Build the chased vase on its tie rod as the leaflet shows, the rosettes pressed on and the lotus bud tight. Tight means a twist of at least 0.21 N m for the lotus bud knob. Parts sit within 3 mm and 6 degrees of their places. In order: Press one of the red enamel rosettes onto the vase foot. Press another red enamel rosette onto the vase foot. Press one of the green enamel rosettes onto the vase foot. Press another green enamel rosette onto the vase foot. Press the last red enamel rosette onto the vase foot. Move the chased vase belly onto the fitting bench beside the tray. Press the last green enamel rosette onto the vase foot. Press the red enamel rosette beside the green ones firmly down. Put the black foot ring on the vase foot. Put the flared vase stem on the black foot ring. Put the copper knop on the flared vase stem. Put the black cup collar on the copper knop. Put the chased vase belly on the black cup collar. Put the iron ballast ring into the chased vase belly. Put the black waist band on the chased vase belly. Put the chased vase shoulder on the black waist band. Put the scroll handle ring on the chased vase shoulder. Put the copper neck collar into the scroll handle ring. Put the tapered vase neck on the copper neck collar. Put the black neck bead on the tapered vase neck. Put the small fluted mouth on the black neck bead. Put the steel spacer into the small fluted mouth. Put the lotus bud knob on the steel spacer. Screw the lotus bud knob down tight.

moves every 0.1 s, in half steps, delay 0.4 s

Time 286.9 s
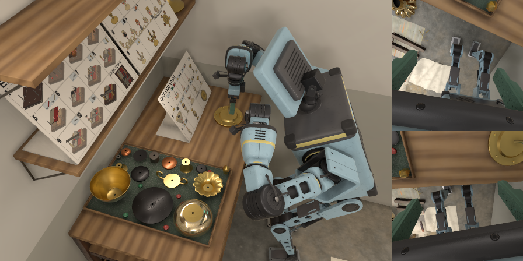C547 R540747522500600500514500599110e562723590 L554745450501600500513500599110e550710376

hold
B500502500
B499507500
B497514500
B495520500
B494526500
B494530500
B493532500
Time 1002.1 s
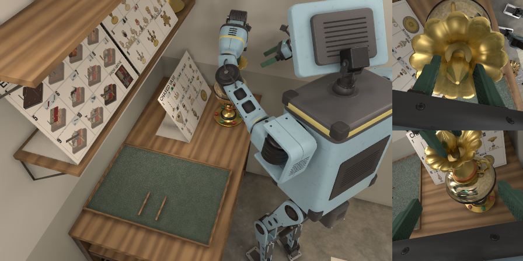C547 R575714562422561512527517595109e672735562 L542723569497600499553500415047e531690497

hold
hold
L500500500500500500491
L500500500500500497500
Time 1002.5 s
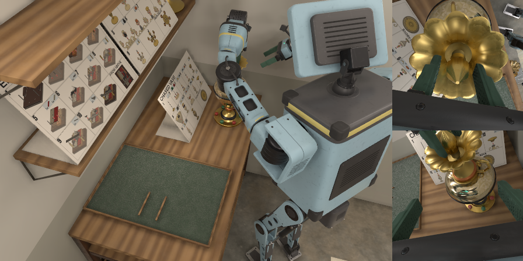C547 R576714562422561512527517595109e672735562 L542723569497600499553500415047e531687496

L500500500502500496493
hold
hold
hold
L501500502500500500468
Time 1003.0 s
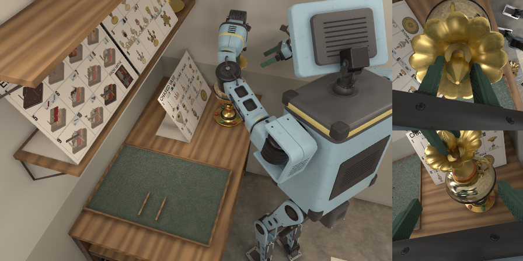C547 R576714562422561512527517595109e672735562 L542723570499600499553500415032e530688496

hold
hold
hold
hold
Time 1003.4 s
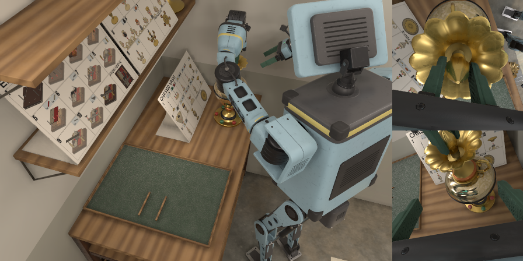C547 R576714562422561512527517595109e672735562 L542723569499600500553500415030e530688496

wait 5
L501500502500502500500
L501500502500504500500
L501500502500506500500
L500500500500506500500
L500500500500506500500
L500500500500506500500
hold
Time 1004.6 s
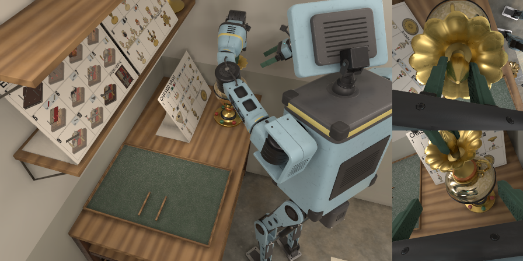C547 R575714562422561512527517595109e672735562 L542723569499600500552500415030e530688496

L501500502500504500500
hold
hold
L500500500500502500500
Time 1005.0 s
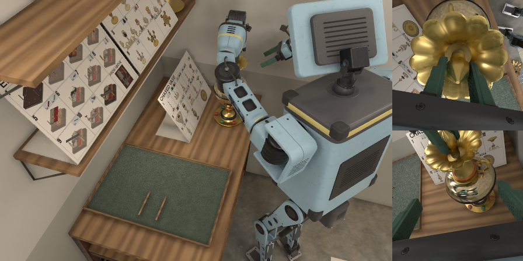C547 R576714562422561512527517595109e672735562 L542723569499600500549500413030e530688496

L500500500500504500500
L500500500500504500500
L500500500500506500500
L500500500500506500500
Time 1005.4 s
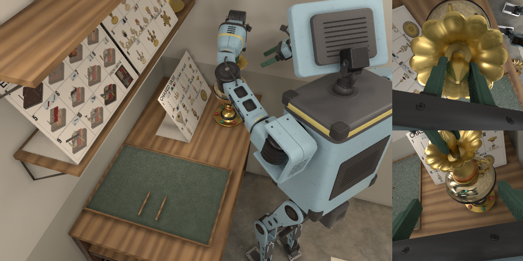C547 R575714562422561512527517595109e672735562 L542723570499600500548500412030e530688496

L500500500500506500500
L500500500500506500500
L500500500500506500500
L500500500500506500500
